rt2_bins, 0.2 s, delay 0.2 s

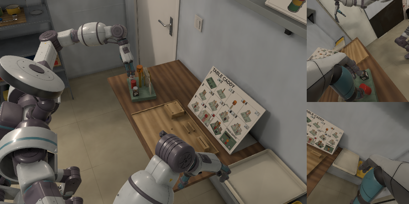R 676 -497 336, 0 0 -100, 100 0 0, 119, tips 21 -14 152, 30 130 154, 6 130 155. L 614 441 161, 8 0 -100, -17 99 -1, 40, tips 21 -28 154, 34 -88 155, 9 -88 155. Camera 386 -908 1122, 21 71 -67, 96 -28 0

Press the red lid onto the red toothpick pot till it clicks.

0 128 128 128 128 128 128 0 128 128 128 128 128 128 128 128 128 102 134 139 127 134 154 172 128 128 128 128 128 128 128 128 128
